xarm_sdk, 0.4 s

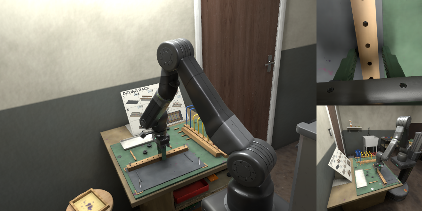R 525 119 33, 0 1 -100, 100 -1 0, 41. Base. Camera -362 469 690, 86 -35 -37, -41 -91 -10
arm.set_servo_cartesian([525.0, 118.6, 33.4, 179.9, -0.4, 89.5])
arm.set_gripper_position(314)
base.move(0.0, 0.0, 0.0)

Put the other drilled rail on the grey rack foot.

arm.set_servo_cartesian([526.6, 110.1, 85.2, 181.3, -0.3, 96.9])
base.move(0.1, 0.0, 0.0)
